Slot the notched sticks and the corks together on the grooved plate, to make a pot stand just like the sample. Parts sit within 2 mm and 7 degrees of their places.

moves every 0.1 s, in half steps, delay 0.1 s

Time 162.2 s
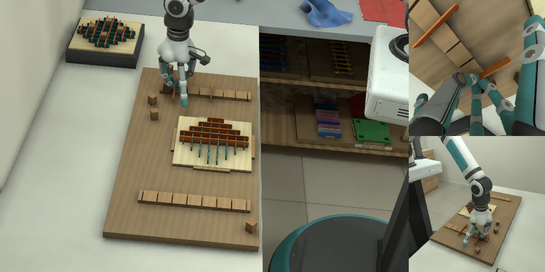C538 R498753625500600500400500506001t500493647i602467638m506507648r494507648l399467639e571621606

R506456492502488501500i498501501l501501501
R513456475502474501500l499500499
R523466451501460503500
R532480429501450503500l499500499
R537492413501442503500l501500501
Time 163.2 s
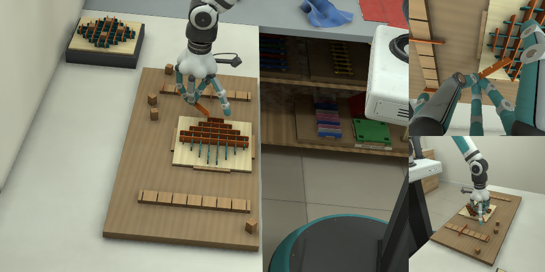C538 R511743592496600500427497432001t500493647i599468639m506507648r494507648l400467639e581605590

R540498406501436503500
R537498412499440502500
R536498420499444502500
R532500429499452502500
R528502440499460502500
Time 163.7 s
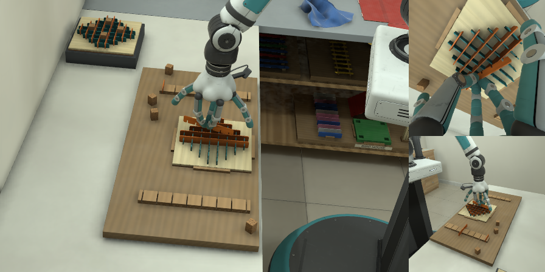C538 R522744566493600498478496402001t500493647i599468639m506507648r494507648l400467639e587600578

R519508456499470502500
R512514477499482502500
R506516492500492500500
hold
R503500499
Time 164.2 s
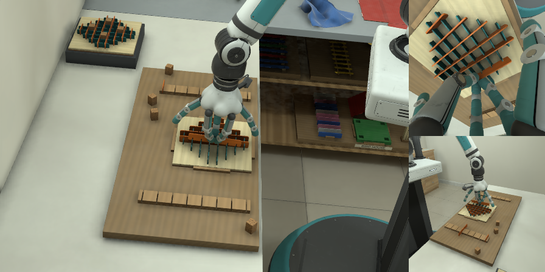C538 R525747560493600497494497400001t500493647i599468639m506507648r494507648l400467639e587601574

hold
hold
hold
R501502503497498501500
R500506504495496502500
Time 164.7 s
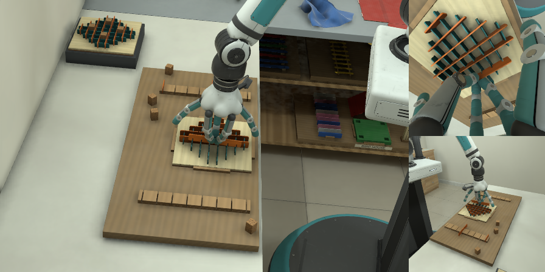C538 R525747559493600497494496400001t500493647i599468639m506507648r494507648l400467639e587601574

R502508505
R501508503
R502508501
R502508501
R504506502
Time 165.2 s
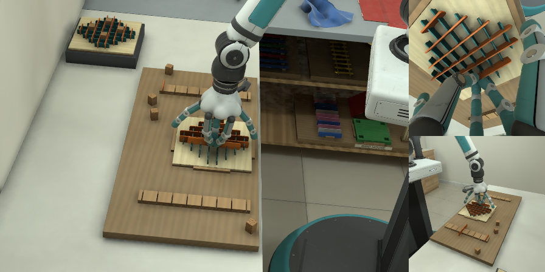C538 R524750560492600495496494400001t500493647i599468639m506507648r494507648l400467639e585602575

R502504501
hold
hold
hold
Rt500503498m496496497r503497497
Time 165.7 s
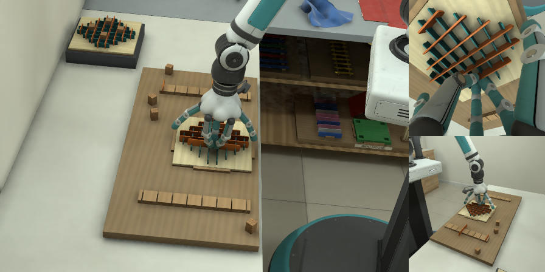C538 R524750560492600495496494400001t500493647i599468639m506507648r494507648l400467639e585603575

Rt500501499m499499499r501499499
Rt500499500m500501500r500501500
Rm501501500r500501500
Rt500499500r499501500
Rt500499500m501501500
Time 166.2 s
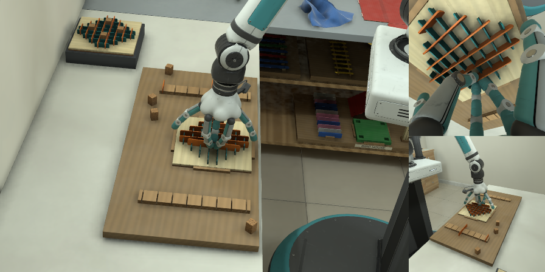C538 R524750560492600495496494400004t500491647i599468639m507508649r493508648l400467639e585603575

Rt500496500m502503500r498503500
Rr498503500
Ri505498496m501502499r499502500l495498496
Ri508497494m500501499r500501500l492498494
Rm499500499r501500499
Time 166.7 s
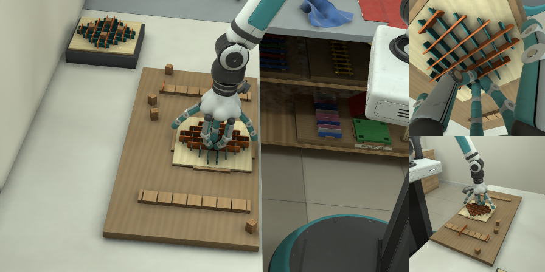C538 R524750560492600495496494400011t500487647i601467638m509510648r491511648l398466637e585603575

Ri508497494m499500499l494498496
Ri506498495r501499499l496499497
Ri504499497l496499497
Ri503499498m499500500l496499497
R504496502r501500500
R503484503
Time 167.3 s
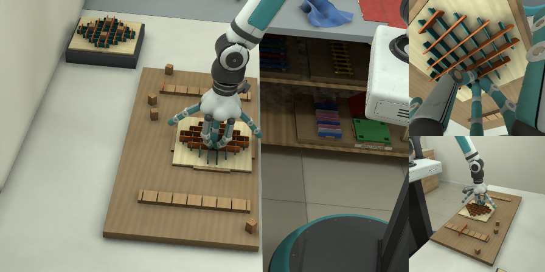C538 R524750560492600495496494400010t500487647i612464630m508510647r492510647l389464630e585603575

R501470507498506499500t500501500
R502468525498520499500
R503474545499534497500
R502484566500546496500
R499490580500554496500
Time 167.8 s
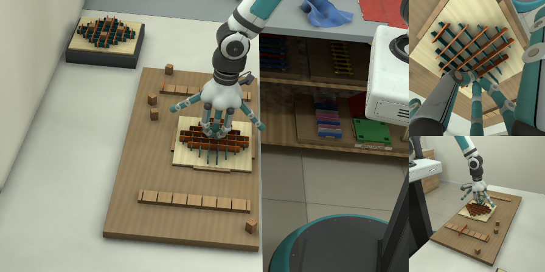C538 R525745565493600495482493402009t500488647i613463629m508510647r492510647l387463629e588599578

R500496587500560496500
R501498590502562496500
R502498592502562496500
R502498592500562496500
R502498592500562496500
